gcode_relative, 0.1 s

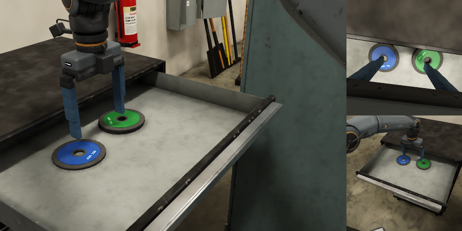R 689 364 52, 1 0 -100, 71 -71 0, 128. Camera -60 342 450, 87 -17 -47, -19 -98 0

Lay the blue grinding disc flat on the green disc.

G91 G1 X-14.2 Y11.0 Z-3.1
